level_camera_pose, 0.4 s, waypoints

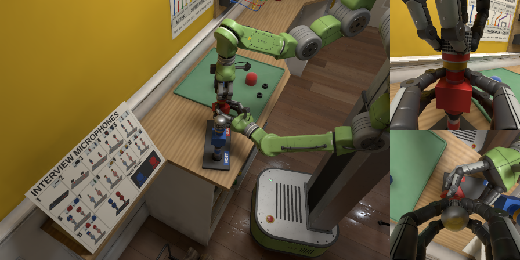R 109 720 803, 0 100 0, 8 0 -100, 17, tips 18 -16 146, 18 17 146, -18 18 146, -18 -17 146. L 111 787 800, -63 0 78, 78 0 63, 23, tips 18 19 146, 18 -20 147, -18 -31 145, -18 32 146. Base. Camera 946, 0 76 65, 100 0 0
R527680451500600500508500400017t500500500i500500500m500500500r500500500 L528697450437500578578500563023t500500500i500500500m500500500r500500500 B500500500

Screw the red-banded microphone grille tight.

R527680451500600500488500401004t499517492i503473487m502474488r502527487 L528697450437500578578500563009t500476490i500534485m500521494r500480495
